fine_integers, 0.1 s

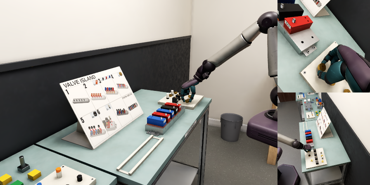R 507 162 45, 0 0 -100, 72 69 0, 9, tips 15 31 124, 16 65 125, 6 45 63, -10 43 56, -22 42 51. Base. Camera -296 1109 472, 77 -56 -29, -60 -80 -3
50703,16217,4537,12380,28865,43,910,1522,3085,12421,1553,6517,12493,614,4475,6315,-1022,4302,5564,-2185,4158,5102,0,0,0

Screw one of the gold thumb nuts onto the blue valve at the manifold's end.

49816,18468,8601,12062,29000,22,0,1613,4424,12049,1724,5286,12118,613,4481,6313,-1048,4265,5581,-2141,4155,5100,22,4,-1
